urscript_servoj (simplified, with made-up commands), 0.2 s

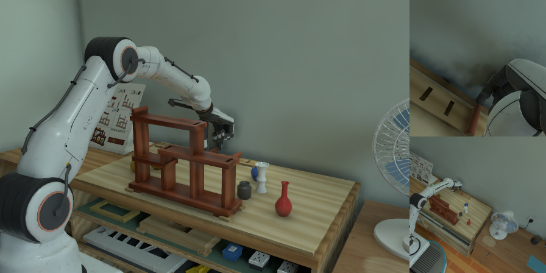R joints -5 39 75 -17 30 5, 855 73 40, 7 -1 -100, 100 -1 7, 44, tips 22 21 177, 21 112 178, 9 62 106, -14 57 94, -30 55 85. Torso joints 405. Base. Camera -297 -606 475, 82 51 -28, 53 -85 0
servoj([-0.0856, 0.6724, 1.3027, -0.2942, 0.5283, 0.0798])
rq_move(172)
set_thumb([0.022, 0.021, 0.177])
set_index([0.021, 0.112, 0.178])
set_middle([0.009, 0.062, 0.106])
set_ring([-0.014, 0.057, 0.094])
set_little([-0.030, 0.055, 0.085])
set_torso([0.405])
set_base([0.000, 0.000, 0.0000])

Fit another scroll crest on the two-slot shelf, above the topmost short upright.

servoj([-0.0854, 0.6733, 1.3032, -0.2943, 0.5266, 0.0807])
set_thumb([0.021, 0.021, 0.177])
set_base([0.000, 0.000, 0.0001])
